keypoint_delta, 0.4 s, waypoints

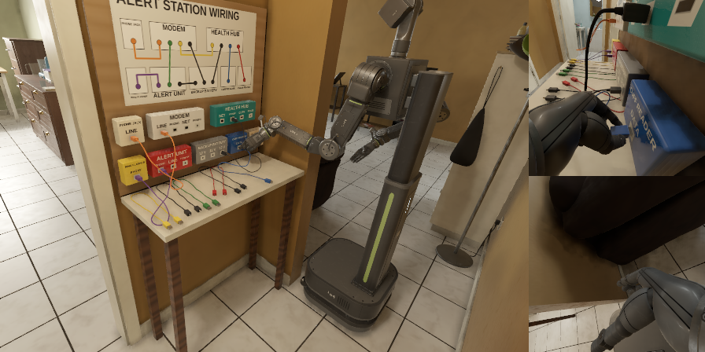R 589 568 1505, -62 33 -72, -38 68 63, 81, tips 13 -10 103, 18 89 104, 3 89 105, -11 90 102, -24 88 86. L -76 476 1278, -59 70 40, 50 -7 86, 3, tips 8 -29 104, 13 -51 106, 5 -38 53, -8 -36 47, -18 -35 43. Base. Camera 1386, 3 44 90, 100 -7 0

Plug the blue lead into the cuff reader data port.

R500500500499500501499500501 L494496508502506489507505496t506482494i503519493m500500500r500500500l501501500 B500500500
